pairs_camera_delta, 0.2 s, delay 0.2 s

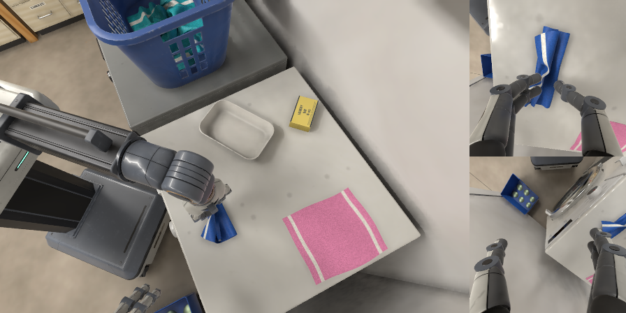R -178 310 415, 7 36 93, 32 -89 32, 126, tips 0 -75 146, 12 74 147, -12 74 147. L -56 119 604, 6 36 93, 82 -55 16, 19, tips 0 19 146, 12 -18 147, -12 -17 147. Camera 1508, -7 -36 -93

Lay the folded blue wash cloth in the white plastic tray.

R: rotation rx=+0.0 ry=+0.1 rz=+0.0 | L: position x=-1 y=+0 z=-2 rotation rx=-0.2 ry=-1.3 rz=-3.3 grip=-1 thumb thumb_x=+0 thumb_y=-1 thumb_z=+0 index index_x=+0 index_y=+0 index_z=+0 middle middle_x=+0 middle_y=+0 middle_z=+0
